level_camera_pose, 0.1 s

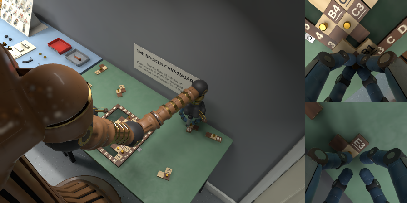R 252 1139 810, -2 100 0, -93 -2 38, 26, tips 0 -23 179, 23 0 178, 0 23 179, -23 0 179. L -318 1130 753, 0 100 0, 72 0 -70, 7, tips 0 13 179, 14 0 178, 0 -13 179, -13 0 178. Base. Camera 1202, 2 77 64, 100 -3 0
R563785453498600500407498538026t500500500i500500500m500500500r500500500 L421782438500600500572500430007t500500500i500500500m500500500r500500500 B500500500

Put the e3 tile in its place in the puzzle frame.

R567786453500600501407499538026i501500501m500501500 L420784435500600500577500436000t500488493i482501489m502517491r516501490
